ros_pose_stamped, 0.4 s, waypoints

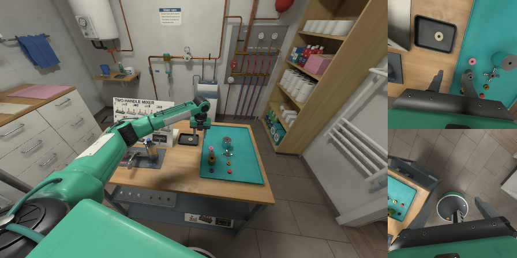R 420 -422 1141, 0 0 -100, -57 -82 0, 110. L 669 190 953, -1 1 -100, 27 -96 -1, 46. Base. Camera 135 28 1481, 71 26 -65, 35 -94 0
right_pose: {position: {x: 0.4204, y: -0.4221, z: 1.1414}, orientation: {x: -0.954, y: 0.299, z: -0.001, w: 0.001}}
right_gripper: {position: 0.1100}
left_pose: {position: {x: 0.6688, y: 0.1898, z: 0.9526}, orientation: {x: -0.990, y: -0.138, z: 0.005, w: 0.004}}
left_gripper: {position: 0.0457}
base: {forward: 0.0000, left: 0.0000, turn_left: 0.000}

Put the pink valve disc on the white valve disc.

right_pose: {position: {x: 0.4203, y: -0.4226, z: 1.1413}, orientation: {x: -0.954, y: 0.299, z: -0.001, w: 0.001}}
left_pose: {position: {x: 0.7019, y: 0.1240, z: 0.9098}, orientation: {x: -0.991, y: -0.137, z: 0.002, w: 0.002}}
base: {forward: -0.0001, left: 0.0000, turn_left: 0.000}
